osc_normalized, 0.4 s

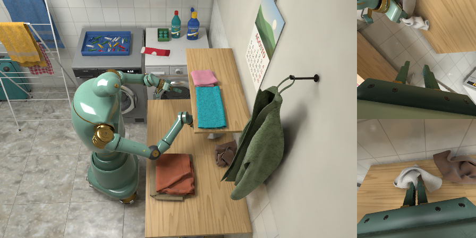R 720 -43 969, 77 14 -62, 18 -98 0, 7. L 547 154 1105, 92 -12 -38, -14 79 -60, 36. Base. Camera 423 -1104 2450, 6 60 -80, 100 -6 3

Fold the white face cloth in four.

[-0.001, 0.001, 0.003, 0.000, 0.000, 0.000, 0.88, 0.000, 0.003, -0.001, 0.007, -0.003, -0.005, 0.35, 0.000, 0.000, 0.000]
